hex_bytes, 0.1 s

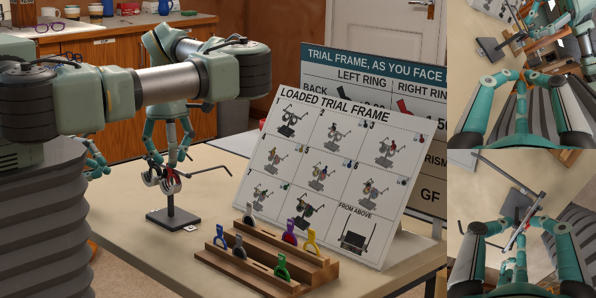R -113 483 1429, 4 100 -4, -75 0 -66, 32, tips 0 -24 146, 21 12 146, -21 12 147. L -274 530 1498, 78 11 -62, 9 -99 -6, 11, tips 0 14 147, 12 -7 146, -12 -7 146. Base. Camera 633, 0 31 95, 100 0 0

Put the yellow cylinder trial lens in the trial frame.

7F47FD800800800800C64800800800800800800800800800800800800800800800EAE800800800800800800800800800800800800
